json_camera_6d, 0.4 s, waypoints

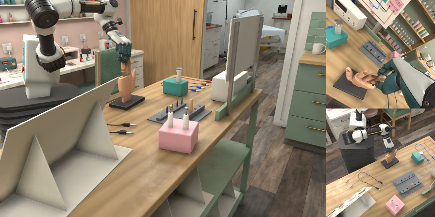R -189 -230 1290, -6 94 34, 88 21 -44, 10, tips 15 32 124, 22 57 126, 4 55 125, -13 50 121, -28 52 110. Base. Camera 503, 1 -93 -38
{"arm": {"position": [-0.189, -0.230, 1.290], "rotation": [0.480, -0.275, 0.833, 0.875, 0.210, -0.435], "gripper": 0.010, "thumb": [0.015, 0.032, 0.124], "index": [0.022, 0.057, 0.126], "middle": [0.004, 0.055, 0.125], "ring": [-0.013, 0.050, 0.121], "little": [-0.028, 0.052, 0.110]}, "base": [0.000, 0.000, 0.000]}

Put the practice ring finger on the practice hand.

{"arm": {"position": [-0.189, -0.228, 1.289], "rotation": [0.430, -0.284, 0.857, 0.901, 0.194, -0.388], "gripper": 0.000, "thumb": [0.020, 0.054, 0.116], "index": [0.020, 0.040, 0.119], "middle": [0.005, 0.050, 0.123], "ring": [-0.013, 0.050, 0.121], "little": [-0.028, 0.053, 0.110]}, "base": [0.000, 0.000, 0.000]}
